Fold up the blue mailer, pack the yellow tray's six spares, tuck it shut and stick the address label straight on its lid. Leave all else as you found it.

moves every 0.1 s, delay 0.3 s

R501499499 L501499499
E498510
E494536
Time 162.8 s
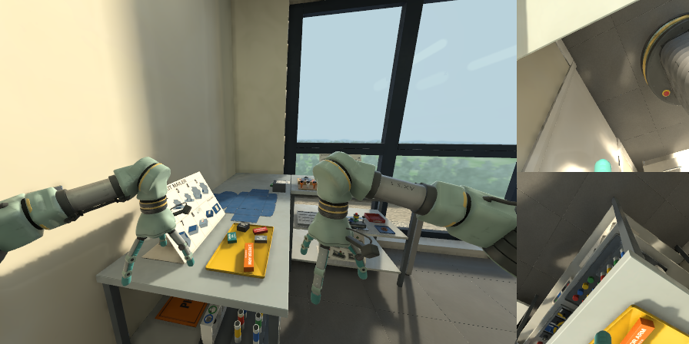C513 R540581339500600500400500509142t500418647i571541647m429541647e597538302 L432586355500600500600500491142t500582647i571459647m429459647e387542303 E505512

E488569
E483596
E482604
E485588
E490557
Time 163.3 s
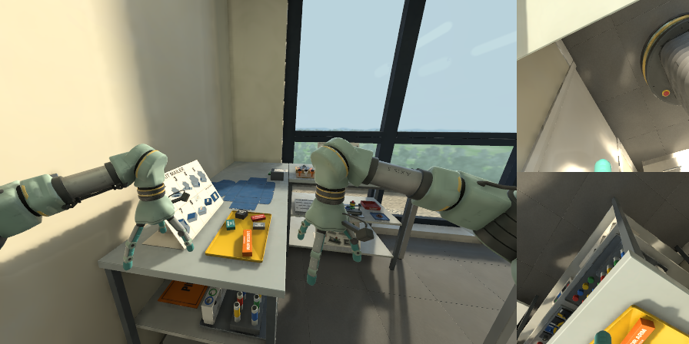C519 R538579340500600500400500508142t500418647i571541647m429541647e596535304 L430583354500600500600500493142t500582647i571459647m429459647e386540301 E504518

hold
hold
hold
hold
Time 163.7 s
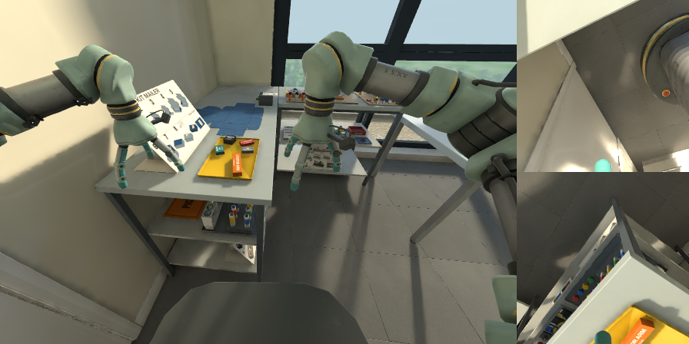C540 R530571344500600500400500501142t500418647i571541647m429541647e591527311 L422575351500600500600500499142t500582647i571459647m429459647e381532295 E500540

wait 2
R501498498 L501497498
R501494498e499496501 L501493498e502495502
R501486498e499489501 L501486498e502488502
R500477499e498480501 L500477499e502480502
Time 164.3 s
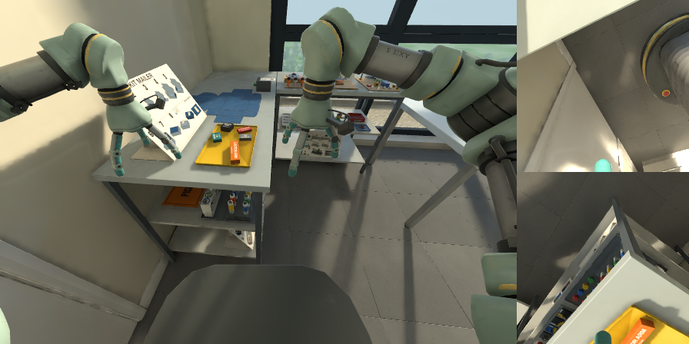C542 R530570345500600500400500500142t500418647i571541647m429541647e590527313 L421575351500600500600500500142t500582647i571459647m429459647e381531295 E500542

R500470499e498474500 L500470499e503474502
R500470499e497473500 L500469499e503473502
R501472499e498475500 L501471499e503474503
R501475499e499476501 L501474499e503476503
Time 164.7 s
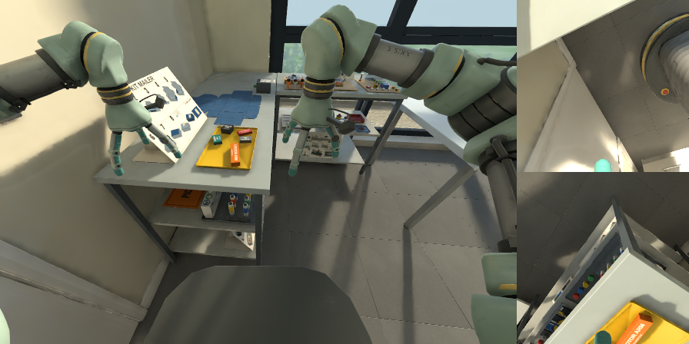C542 R529569344500600500400500500142t500418647i571541647m429541647e590528312 L421574350500600500600500500142t500582647i571459647m429459647e381532294 E500542

R501475499e499476501 L501475499e502476503
R501474499e499476501 L501474499e502475503
R501473498e499476501 L501473498e502475502
R501474498e499476501 L501473498e502475502
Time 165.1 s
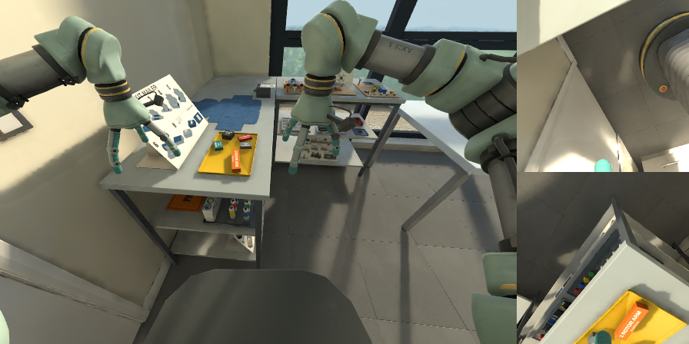C542 R529568345500600500400500500142t500418647i571541647m429541647e590526312 L421573351500600500600500500142t500582647i571459647m429459647e381531295 E500542

R501474498e499476501 L501474498e502476503
R501476499e499477502 L501476499e502477503
R501481499e500481502 L501481499e501480503
R501489499 L501488499
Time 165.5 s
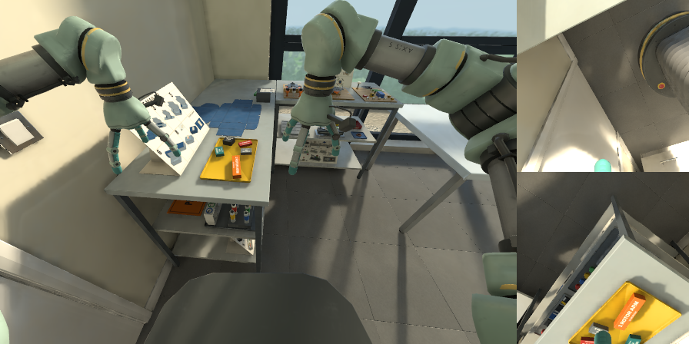C542 R529568344500600500400500500142t500418647i571541647m429541647e590527312 L421573350500600500600500500142t500582647i571459647m429459647e381531294 E500542

hold
hold
hold
hold
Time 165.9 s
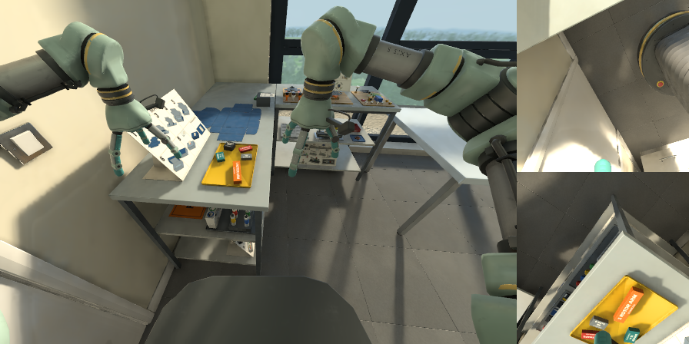C542 R530570345500600500400500500142t500418647i571541647m429541647e590527312 L421575350500600500600500500142t500582647i571459647m429459647e381531295 E500542

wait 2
B501499501
B502496503
B504492505
B506488508
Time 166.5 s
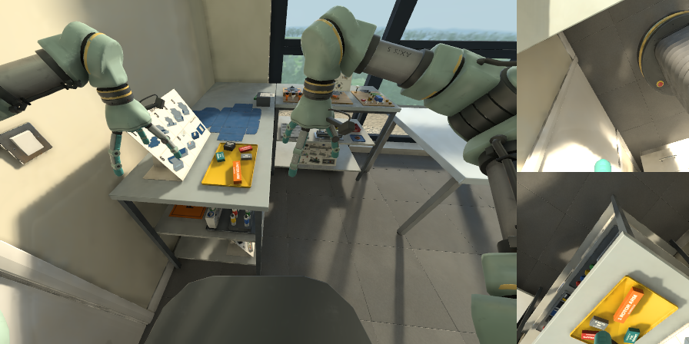C542 R530570344500600500400500500142t500418647i571541647m429541647e590526312 L421574350500600500600500500142t500582647i571459647m429459647e381531294 E500542

B508485510
B510482513
B512478515
B513474518
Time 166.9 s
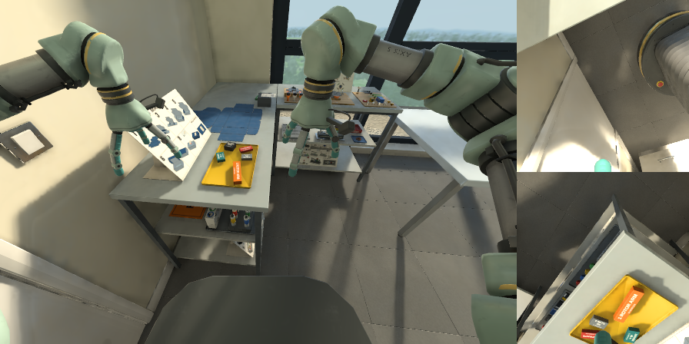C542 R530569345500600500400500500142t500418647i571541647m429541647e591526313 L422574351500600500600500500142t500582647i571459647m429459647e382531295 E500542

B515471520
B517469522
B519465524
B520462526
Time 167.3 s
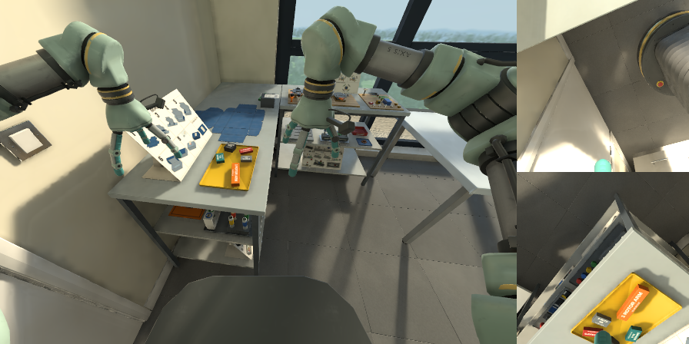C542 R530570345500600500400500500142t500418647i571541647m429541647e591527312 L421574351500600500600500500142t500582647i571459647m429459647e382531295 E500542

B522459528
B524456530
B526453532
B528451534
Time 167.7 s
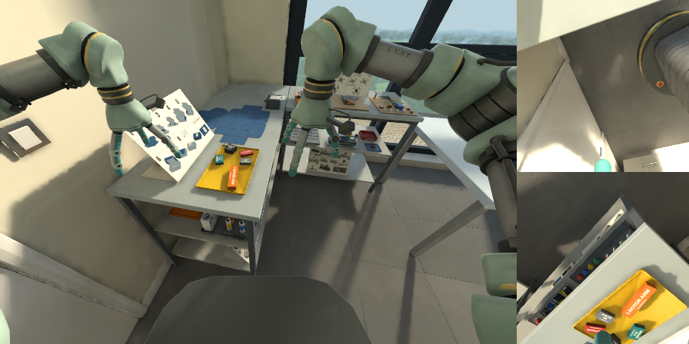C542 R530569345500600500400500500142t500418647i571541647m429541647e591526313 L421574351500600500600500500142t500582647i571459647m429459647e382531295 E500542

B529449536
B530446538
B531443540
B533441541
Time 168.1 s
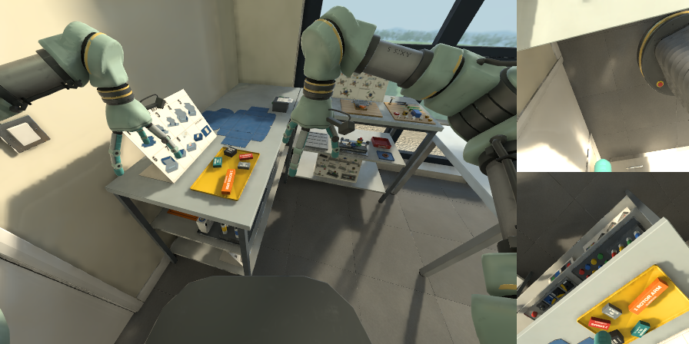C542 R530569345500600500400500500142t500418647i571541647m429541647e590527313 L421574351500600500600500500142t500582647i571459647m429459647e381531295 E500542

B534439542
B535437543
B536436545
B538434546
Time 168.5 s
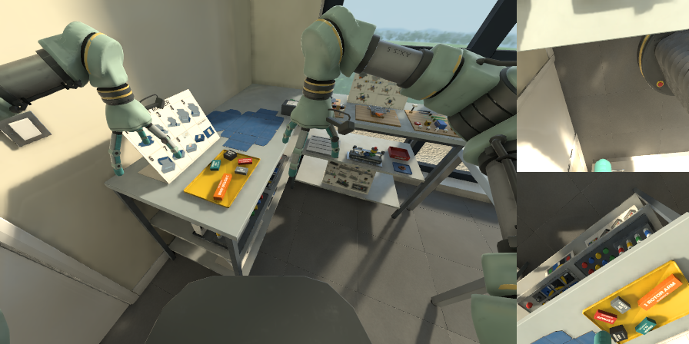C542 R530569345500600500400500500142t500418647i571541647m429541647e590526313 L421574351500600500600500500142t500582647i571459647m429459647e381531295 E500542

B539433547
B539431548
B539431549
B540430549
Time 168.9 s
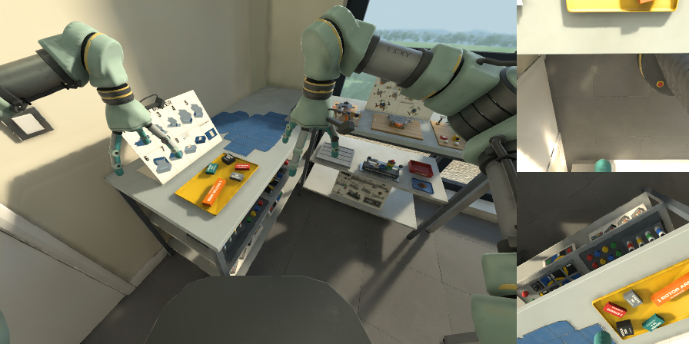C542 R530569345500600500400500500142t500418647i571541647m429541647e590526313 L421574351500600500600500500142t500582647i571459647m429459647e381531295 E500542

B541429550
B541428551
B542427551
B542427551
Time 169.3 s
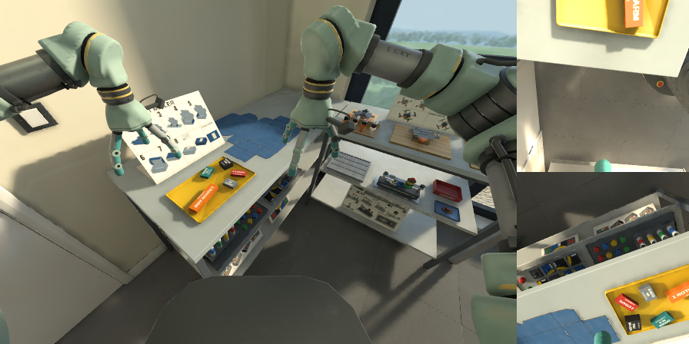C542 R529569345500600500400500500142t500418647i571541647m429541647e590526313 L421574351500600500600500500142t500582647i571459647m429459647e381531295 E500542

B542427551
B541427551
B541427551
B541428551
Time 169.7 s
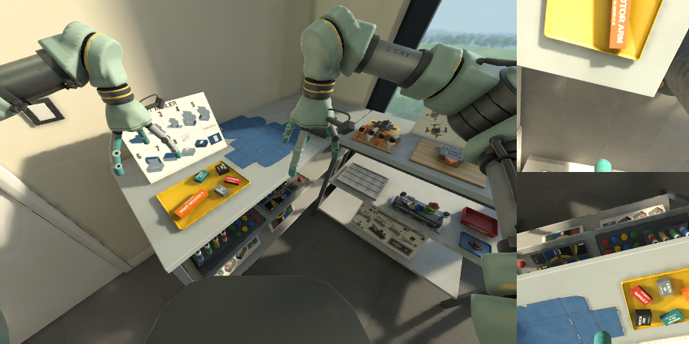C542 R530569345500600500400500500142t500418647i571541647m429541647e590526313 L421574351500600500600500500142t500582647i571459647m429459647e381531295 E500542

B541429550
B541429549
B540429549
B540430549
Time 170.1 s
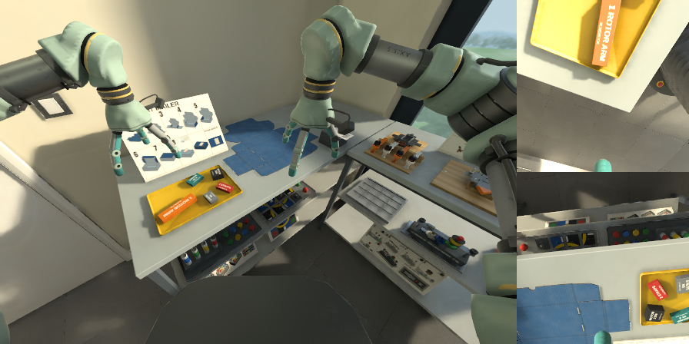C542 R529569345500600500400500500142t500418647i571541647m429541647e590526313 L421574351500600500600500500142t500582647i571459647m429459647e381531295 E500542

B539432548
B538434546
B537435545
B536436545
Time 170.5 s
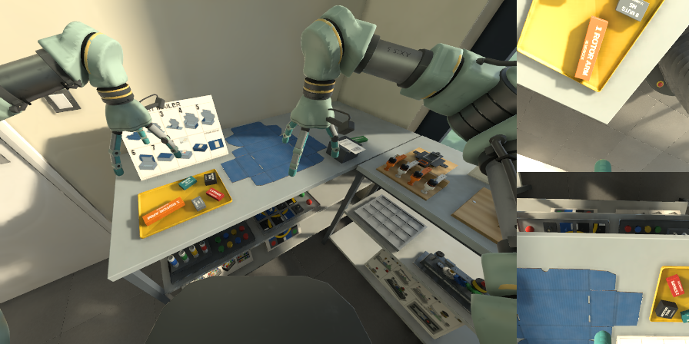C542 R529570345500600500400500500142t500418647i571541647m429541647e590526312 L421574351500600500600500500142t500582647i571459647m429459647e381531295 E500542

B535438544
R500499499 B533440542
B532442540
B531445538
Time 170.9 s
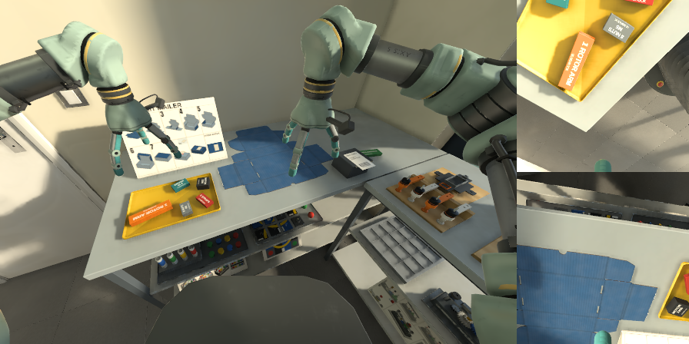C542 R530569345500600500400500500142t500418647i571541647m429541647e590526312 L421574351500600500600500500142t500582647i571459647m429459647e381531295 E500542

B530447537
B529449535
B527451534
B525455532
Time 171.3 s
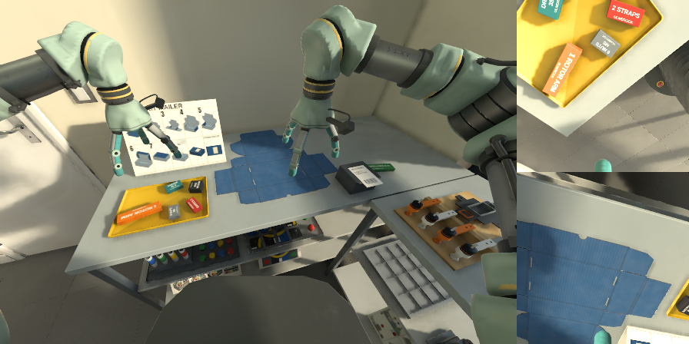C542 R529569345500600500400500500142t500418647i571541647m429541647e589526312 L421574350500600500600500500142t500582647i571459647m429459647e380531295 E500542

B523458530
B522460527
B520463525
B518466524
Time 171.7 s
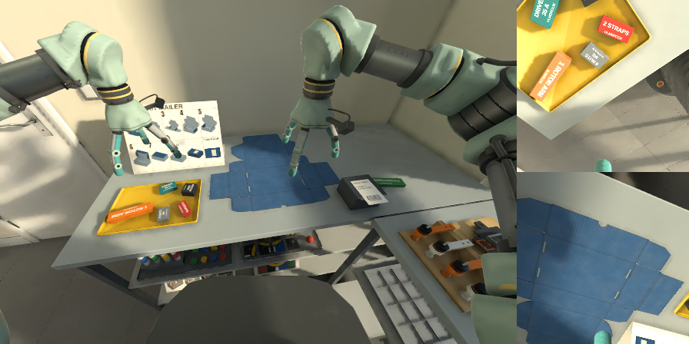C542 R529570344500600500400500500142t500418647i571541647m429541647e589526312 L421574350500600500600500500142t500582647i571459647m429459647e380531294 E500542

B516470521
B515472519
B513476516
B511479515
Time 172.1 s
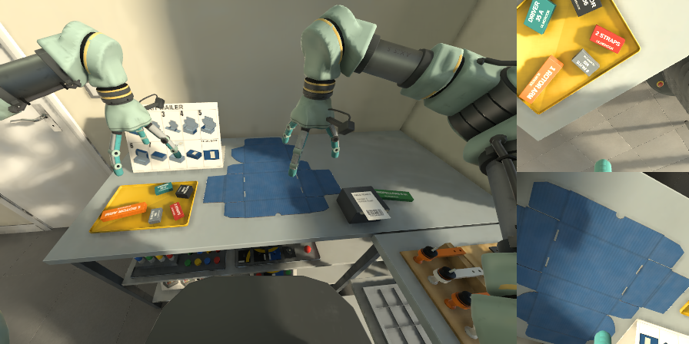C542 R529570344500600500400500500142t500418647i571541647m429541647e590526312 L421574350500600500600500500142t500582647i571459647m429459647e380531294 E500542

B509483512
B507486510
B505490507
B503494504
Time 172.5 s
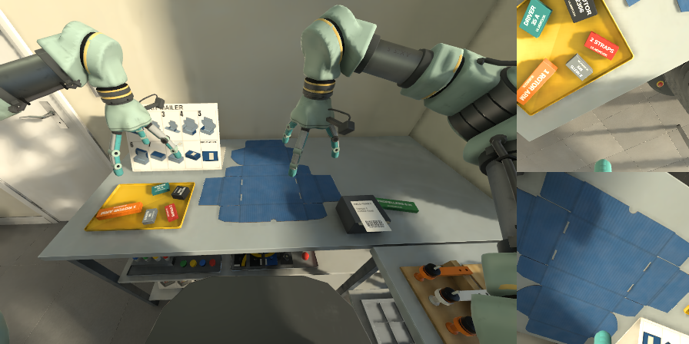C542 R529570344500600500400500500142t500418647i571541647m429541647e589526312 L421574350500600500600500500142t500582647i571459647m429459647e380531294 E500542

hold
hold
hold
L505508501t500499500i499500500m501500500
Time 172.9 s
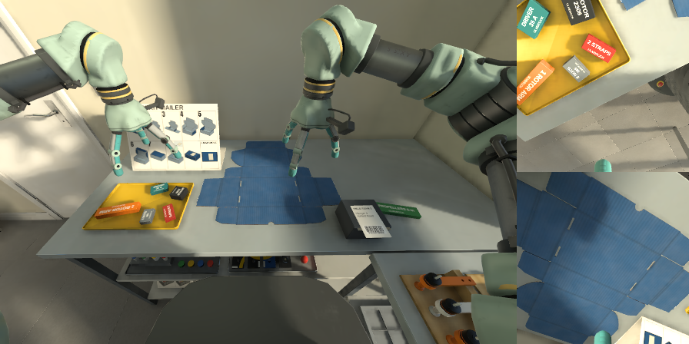C542 R529570344500600500400500500142t500418647i571541647m429541647e590526312 L421574350500600500600500500142t500582647i571459647m429459647e380531294 E500542

L512519504500500499500i499501500m501501500
L520536508500500498500t500494502i493504503m507504503
L525547511500500497500t500497500i498502500m502502500
L528554512500500496500t500493502i491505503m509505503
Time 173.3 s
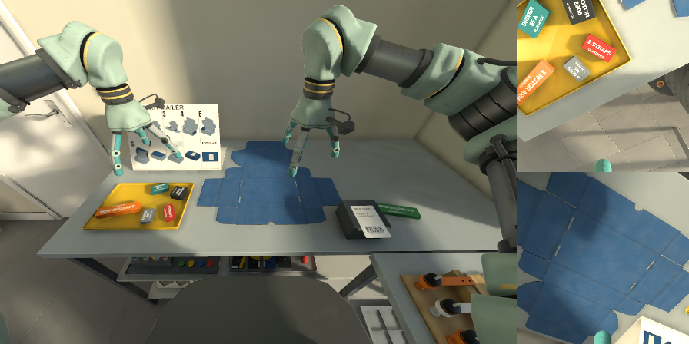C542 R530569344500600500400500500142t500418647i571541647m429541647e590526312 L421575351500600500600500500142t500582647i571459647m429459647e381531295 E500542

L529555512500500496500t500500499i500500499m500500499
L530555512501500496500t500497501i495503501m505503501
L529555512501500496500t500489502i486508503m514508503
L525555510t500499500i499500500m501500500
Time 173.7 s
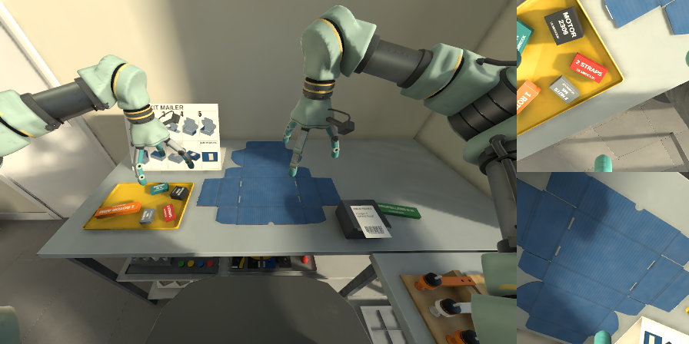C542 R529570345500600500400500500142t500418647i571541647m429541647e590526312 L429589354503600500600497500136t500576648i565462648m435462648e383540300 E500542

L519553508500499497500t500493500i492505501m508504501
L512545504t500507497i509495496m491495496
L505536501t500506498
L501526499501500500500m491495497
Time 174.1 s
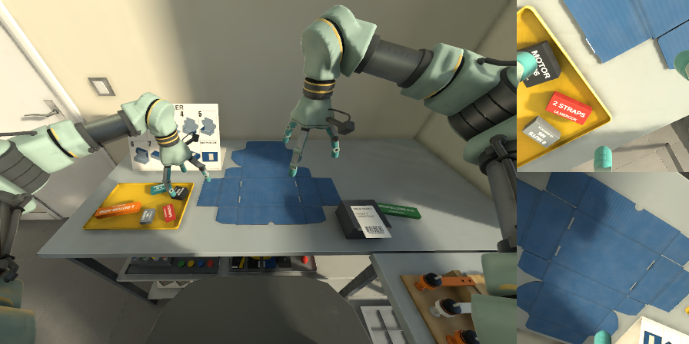C542 R529569344500600500400500500142t500418647i571541647m429541647e590526312 L439609359507600500600493500117t500569649i556467650m444467650e388552305 E500542

L500519498
L501510499
Li501499500
L501499499
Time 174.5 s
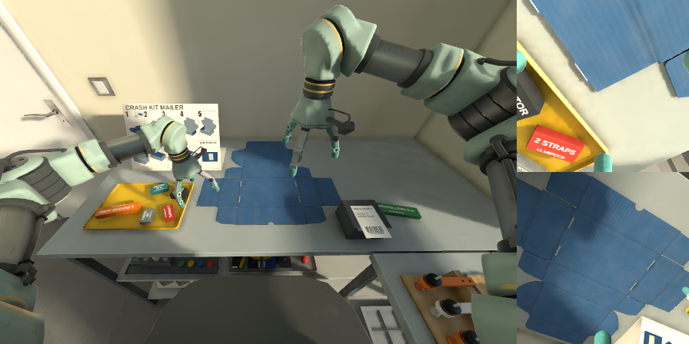C542 R529569344500600500400500500142t500418647i571541647m429541647e590526312 L441623360509600499600491501133t500575647i564463647m436463647e390561307 E500542

hold
hold
hold
hold
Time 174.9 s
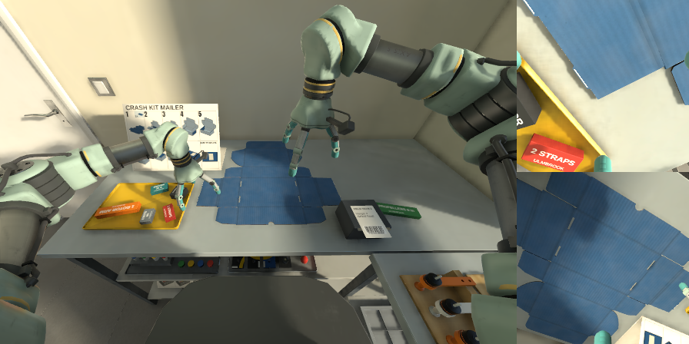C542 R529569344500600500400500500142t500418647i571541647m429541647e590526312 L442626360509600500600491501136t500576647i566462646m434462647e390563307 E500542

L501497498
hold
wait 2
L500503499
L500509499
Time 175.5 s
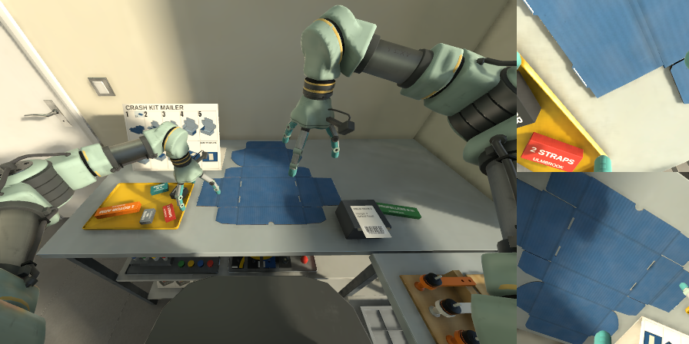C542 R529569344500600500400500500142t500418647i571541647m429541647e590526312 L442626360509600500600491501136t500576647i566462646m434462647e390563307 E500542

L500517499
L501522499
L501522498
L500518498
L497510498
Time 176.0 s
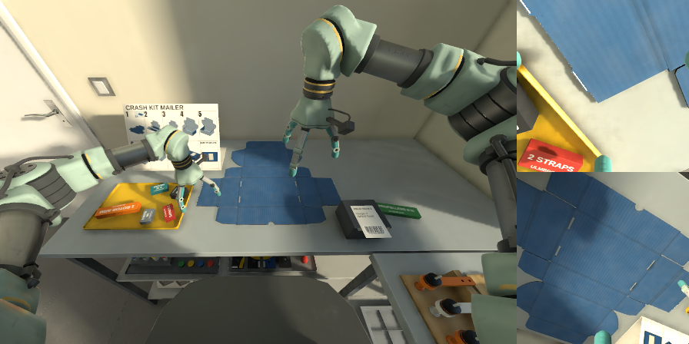C542 R529569344500600500400500500142t500418647i571541647m429541647e590526312 L442630360509600500600491501136t500576647i566462646m434462647e390564307 E500542

L493503499
L489499499
L485498499
L483499499
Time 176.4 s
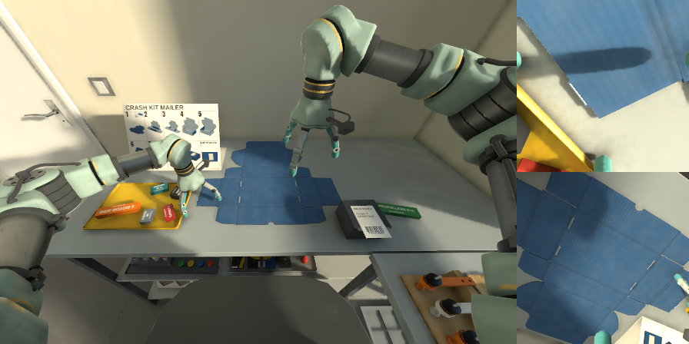C542 R529569344500600500400500500142t500418647i571541647m429541647e590526312 L441636360509600500600491501136t500576647i566462646m434462647e391568306 E500542

L481499499
L483499499
L486498499
L490498499
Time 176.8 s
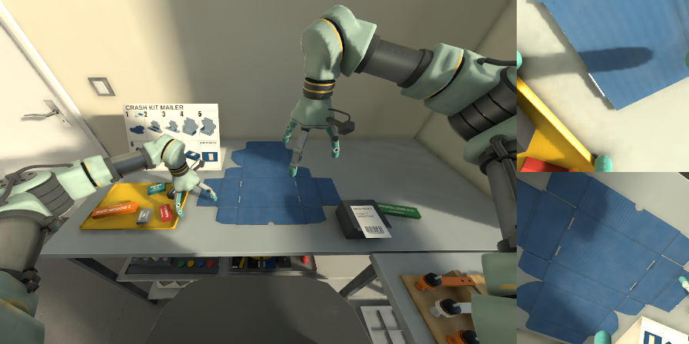C542 R529569344500600500400500500142t500418647i571541647m429541647e590526312 L436636360509600500600491501136t500576647i566462647m434462647e388568305 E500542

L493497499m500499500
L501491498
L507482498e504496504
L510470499
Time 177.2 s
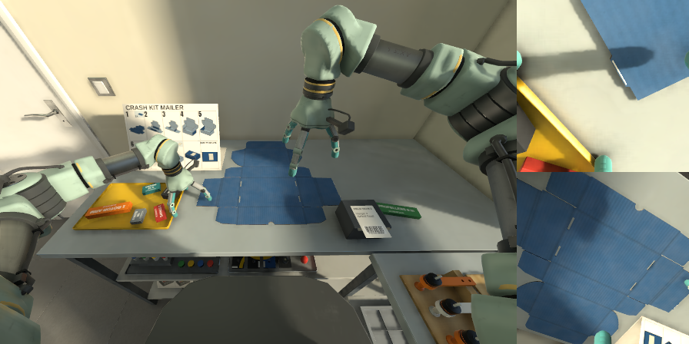C542 R529569344500600500400500500142t500418647i571541647m429541647e590526312 L432636360509600500600491501136t500576647i566462647m434462647e386567303 E500542

L508463499
L505464499
L504471499
L503483499
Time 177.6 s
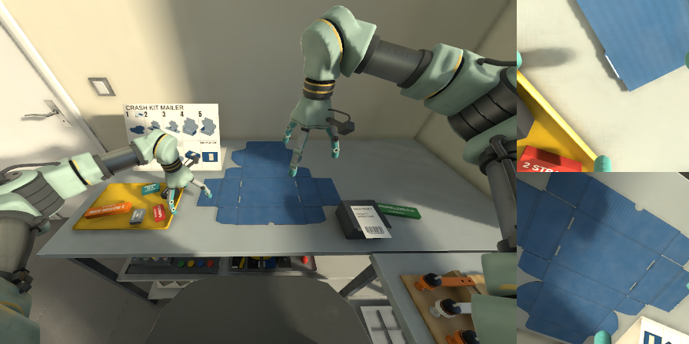C542 R529570344500600500400500500142t500418647i571541647m429541647e590527312 L433630360509600500600491501136t500576647i566462647m434462647e386566303 E500542

L502492499
hold
hold
R503502503501501501500t500503501i497498501m503498501 L502498502500496499500t500497501i497502501m503502501
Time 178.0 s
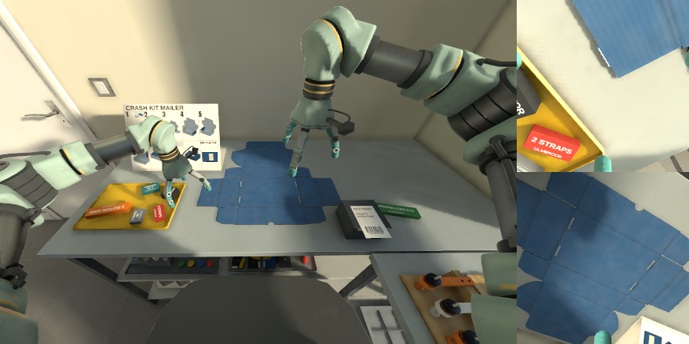C542 R529570344500600500400500500142t500418647i571541647m429541647e590527312 L434621360509600500600491501136t500576647i566462647m434462647e386560303 E500542

R505506507501503503500t500508503i490494504m510494504 L505498505501490498500t500492502i490506503m510506503
R509513514502505505500t500503501i497498501m503498501 L508498510500478496500t500496501i495503502m505503502
R511517519502507506500t500510502i487493503m513493503 L510498513499467494500t500489501i485509502m515509502
R513520522503508506500t500498498i503502498m497502498 L511499515498459493500t500501499i503498499m497499499
R513520524503509507500t500499498i502501497m498501497 L511498515498457492500t500494500i492505500m508505500
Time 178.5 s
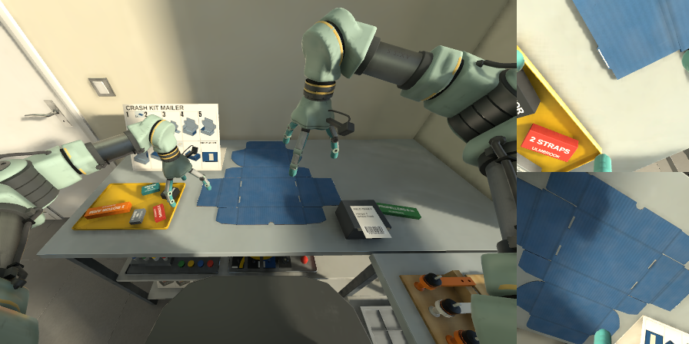C542 R530571346499600500400499501140t500422648i567539648m433539648e591528312 L434621361510600500599490505128t500573648i562464648m438464648e386560304 E500542

R513520523503509507500t500499498i503502497m497502497 L512498515497457492500t500503498i505497497m495497497
R513520523503509507500t500504499 L511498515496457491500t500496500i496502500m504502500
R512520522503508507500t500505499i497498499m503498499 L512498515495457490500t500485500i484509499m516509499
R512520523503508507500t500505500i494497501m506497501 L511498516495457490500t500496500i499501500m501501500
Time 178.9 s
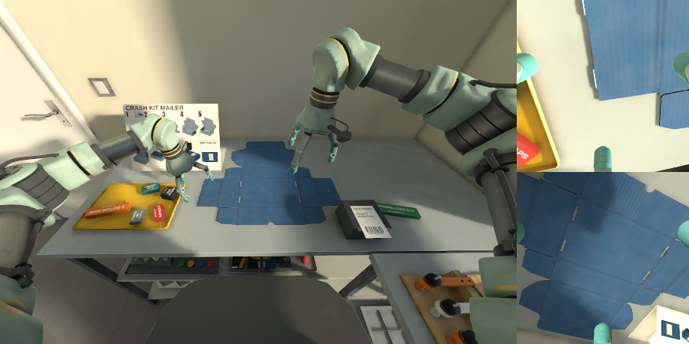C542 R533577353492600503401492510133t500424648i564537648m436537648e595535312 L438621366516599504587484546115t500567648i556468649m444468649e388564305 E500542

R512520523503508507500t500515502i482489503m518489503 L511498516494458489500t500491499i491505499m508505499
R513520523503508507500t500502500i496498500m504498500 L511499516494458489500t500505499i508496498m492496498
R513520523503508507500t500499499i500500498m500500498 L511499515492458488500
R513520523503508507500t500497499i502501498m498501498 L512499515491459487500t500503500i505497499m495497499e514519505
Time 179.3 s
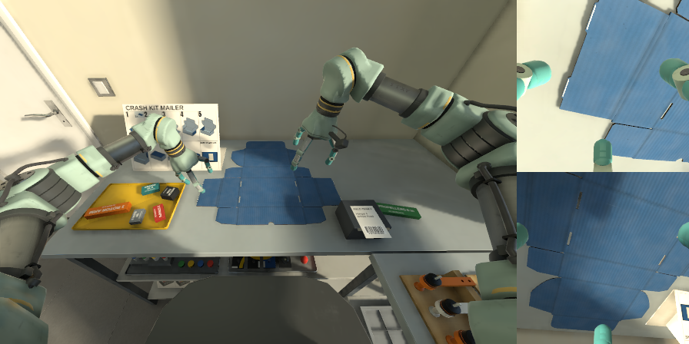C542 R537585362484598507403483520124t500430647i561535647m439535647e599543312 L442621372524597509551479584093t500557648i546473648m454473648e390569306 E500542

R512520523503509507500t500502500 L511498515491459487500
R512520523503509507500t500506500i497498500m503498500 L511499515490459486500t500497500i498501500m503501500
R512520523503509507500t500507500i494496500m506496500 L511498515489460486500t500493499i495503500m505503500
R512520523504508507500t500514500i483490500m517490500 L511498515488460485500t500496500i497501500m503501500
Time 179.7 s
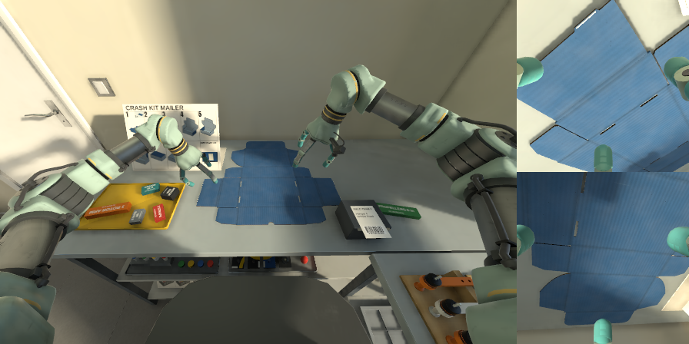C542 R541592370477597512408474528112t500434647i555532647m445532647e601551311 L446620378531594514501484599104t500561647i552470647m448470647e394573307 E500542

R512520523504508507500t500502500i498499500m502499500 L511498515487461485500t500496500i493504500m507504500
R512520523504508507500t500499500i500500499m500500499 L511498515487461484500t500488500i483510499m517510499
R512519522503509507500t500498500i504502500m496502500 L511498516486462484500t500499500i498501500m502501500
R511520522503509506500t500503500i499499500m501499500 L510499515486462483500t500499500i496502500m504502500
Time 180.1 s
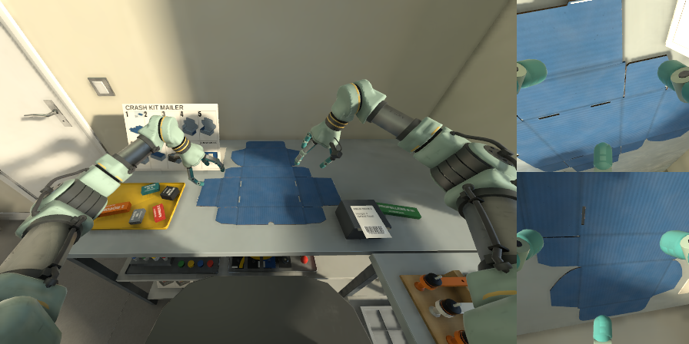C542 R545599379471594518413466537094t500443647i547527647m453527647e602558311 L450620383539590519454501589095t500555647i549472647m451472647e398579309 E500542

R511520522503508506500t500505500i498499500m502499500 L511499515484463483500t500503500i505497500m495497500
R511520523503508507500t500505500i493496500m507496500 L511499515483463482500t500498500i501499500m499499500
R511519523503508507500t500514498i481489497m519489497 L511498516483464482500
R511520523503509507500t500503500i496498500m504498500 L511498516483464482500t500496500i498501500m502501500
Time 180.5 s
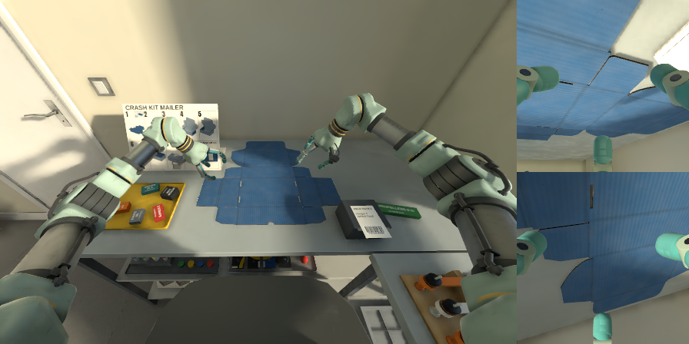C542 R549605386466591524420458543094t500443647i547527647m453527647e602564310 L453620389545586524425522562079t500550647i540477647m460477647e402583310 E500542

R512520523503509507500t500502500i499500500m501500500 L511500515482465481500i495503500m505503500
R511523522503508507500t500500501i505503501m495503501 L511502514481466481500t500490499i487508498m513508498
R510528518503507506500t500502500 L509510513483469482500t500496499i496503499m504503499
R507532514503506504500 L508518511485474485500t500501500i503499500m497499500
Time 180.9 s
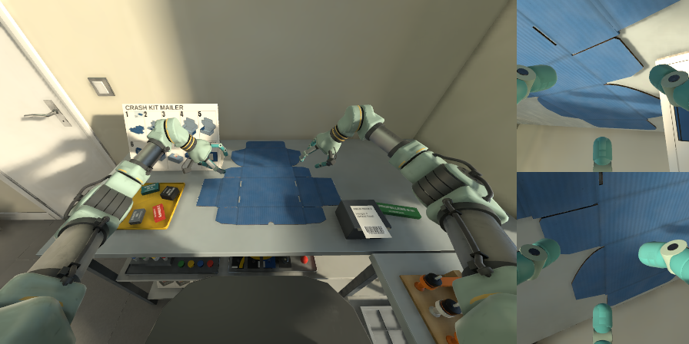C542 R553613396461587531429450550067t500455646i534520646m466520646e599570311 L458620395552581529415551512081t500548647i542476647m458476647e408586311 E500542

R504531507 L505523506491483490500t500503500
R502525503 L502521502
R500518499 L501517499499498499500e512508500
R499513498500500500500 L500512498
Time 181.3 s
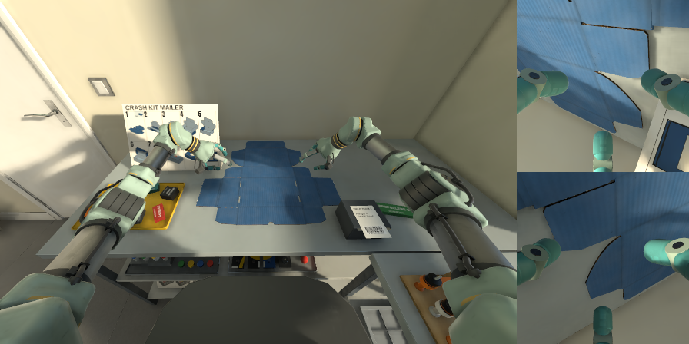C542 R557623403457583537438443554074t500454647i539522646m461522646e595577312 L461623401557575533431566470067t500543646i535480646m465480646e414590313 E500542

L500506498
R500502498
L500500499
Lt500501501
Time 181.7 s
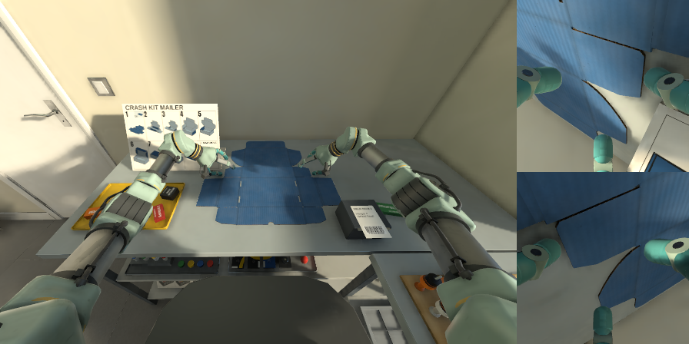C542 R557631405457582538439443554074t500455647i539522646m461522646e593581312 L462630402558574534436567462073t500545646i539478646m461478646e417594312 E500542

Rt500497501 Lt500502501
R499500498t500496501 L501499498
R497500493 L504499494
R494500488t500495501 L507499490
R493500483 L506499485t500503500
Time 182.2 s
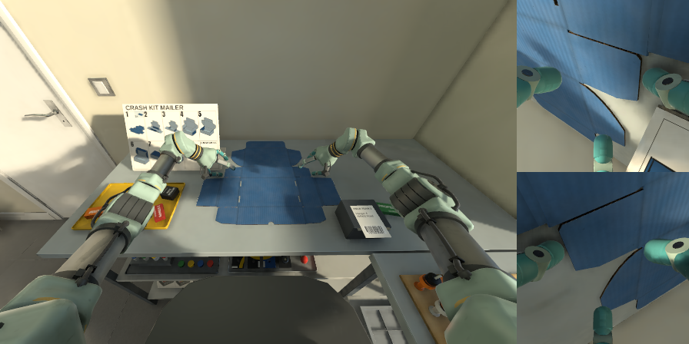C542 R557631405458582538439443554072t500457646i539522646m461522646e593581312 L462630402558574534436567462073t500543646i539478646m461478646e418594312 E500542

R492500482t500494501 L503499483
R491500483 L496499484
R487500484500501501500 L490499487500501500500t500503501
R485501487t500495500 L486499491t500503501
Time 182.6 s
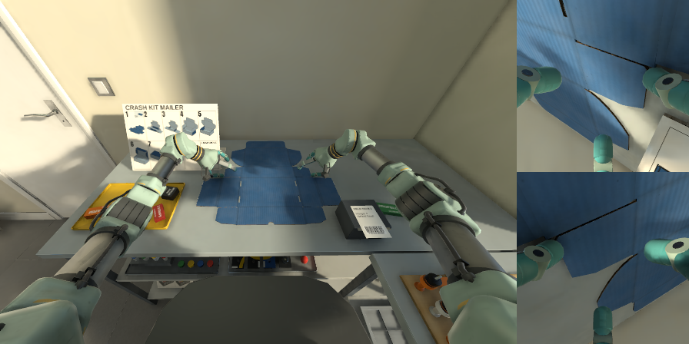C542 R556631402458582538438443554073t500457647i539522646m461522646e595582310 L464630399558575534436567462073t500544646i539478646m461478646e416596311 E500542

R483501489t500495500 L484499493
R484501492 L485499495500501499500
R486501493499501500500 L486499497t500504500
R488501495 L489499498
